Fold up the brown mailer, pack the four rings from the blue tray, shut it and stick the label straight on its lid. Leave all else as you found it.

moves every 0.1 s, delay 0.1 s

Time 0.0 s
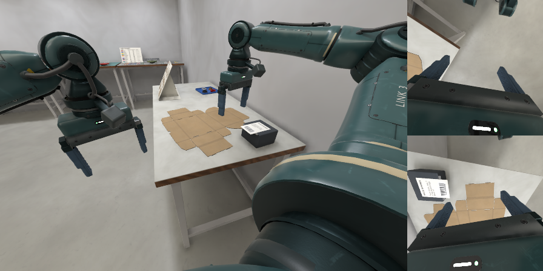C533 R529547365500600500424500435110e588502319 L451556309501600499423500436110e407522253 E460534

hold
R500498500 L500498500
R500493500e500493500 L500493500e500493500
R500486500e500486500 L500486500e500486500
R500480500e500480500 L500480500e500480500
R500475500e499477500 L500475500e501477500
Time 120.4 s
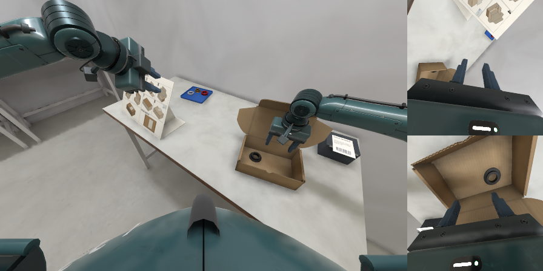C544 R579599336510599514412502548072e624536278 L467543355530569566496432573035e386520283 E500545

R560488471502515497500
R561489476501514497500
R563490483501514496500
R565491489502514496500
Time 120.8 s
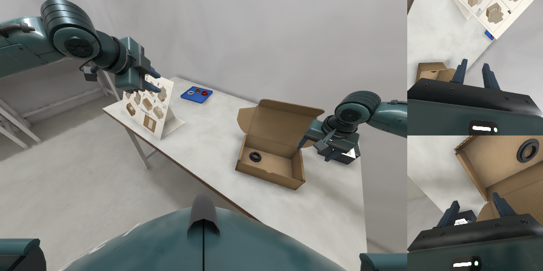C544 R605594325517598513424504565076e634535256 L467543355530569566496432573035e386520283 E500545

R567491494502514496500
R569492496501514496505
R569492497501514496500
R569493497502514496500
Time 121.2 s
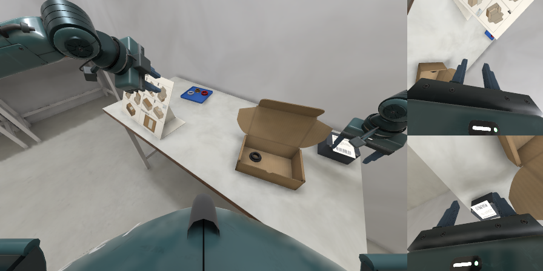C544 R633591322524596512439506579081e637535243 L467543355530569566496432573035e386520283 E500545

R568492498502514496497
R568491500502514496500
R567490502502514496500
R566490503502514496500
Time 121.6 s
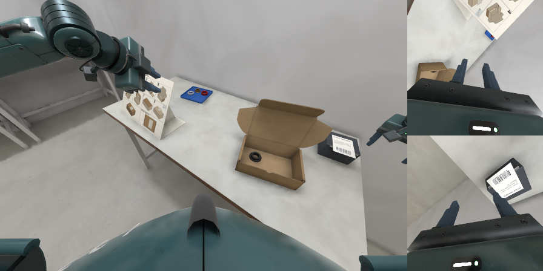C544 R661587321531595508457506590078e637535241 L467543355529569566496432573035e386520283 E500545

R560491504502512497500e497497520
R552493504502510497500e496495522 Le501498500
R535495503502507497500
R520496502501504498500
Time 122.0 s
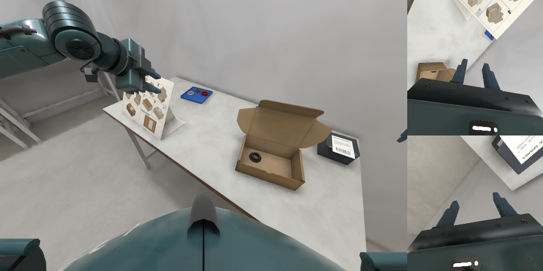C544 R685585322535593505473505596078e636534249 L467544355529569566496432573035e385520283 E500545

R507498502
hold
R500500501500500499500
R500500501
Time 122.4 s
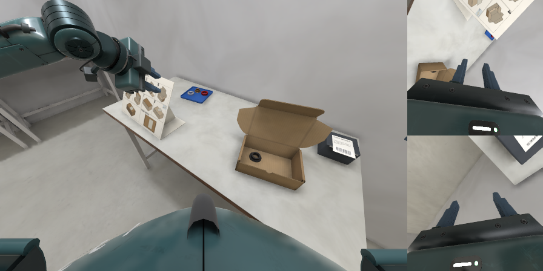C544 R688584322536593505475505597078e635534252 L467544355529569566496432573035e386520282 E500545

B501500501
B504503508
B512509520
B521517535
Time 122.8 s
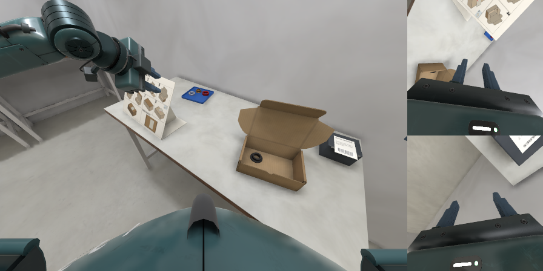C544 R688584323537593505475505597078e635534251 L466543355529569566496432573035e386520283 E500545

B529524548
R498499502 B535529559
B540533568
B544537574
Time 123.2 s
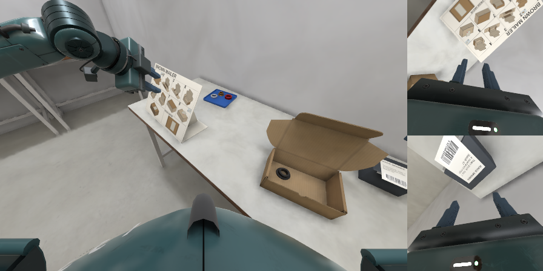C544 R688584323537593505475505597078e637534247 L466543355529569566496432573035e388520283 E500545

B545539578
B545539577
B543536574
B539533568
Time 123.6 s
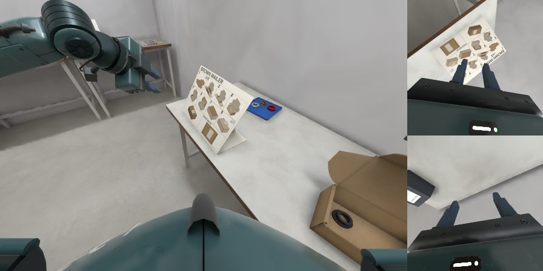C544 R688584323537593504475505597078e638534246 L467544355530569566496432573035e389520283 E500545

B534529560
B528523548
B521516535
B512509521
